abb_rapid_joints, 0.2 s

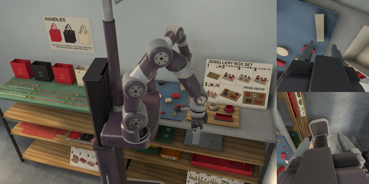R joints -15 3 24 123 0 31 14, 330 -117 251, 0 0 -100, 0 -100 0, 94. L joints 61 66 -7 92 1 29 25, 286 589 76, 0 -1 -100, 100 -7 0, 60. Torso joints 782. Base. Camera 245 -1033 1122, -15 81 -57, 99 15 -6
T_ROB_R: MoveAbsJ [-14.6,3.0,23.5,122.9,0.1,30.6,14.5], vmax, fine, tool0;
T_ROB_R: g_MoveTo 94.0;
T_ROB_L: MoveAbsJ [60.7,65.9,-6.8,92.3,0.8,29.0,24.7], vmax, fine, tool0;
T_ROB_L: g_MoveTo 60.1;
Set_torso [781.6];
Set_base [0.0,0.0,0.0];

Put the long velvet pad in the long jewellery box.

T_ROB_R: MoveAbsJ [-14.6,3.0,23.5,122.9,0.0,30.6,14.6], vmax, fine, tool0;
T_ROB_L: MoveAbsJ [62.7,68.9,-7.7,87.0,-0.5,31.9,30.9], vmax, fine, tool0;
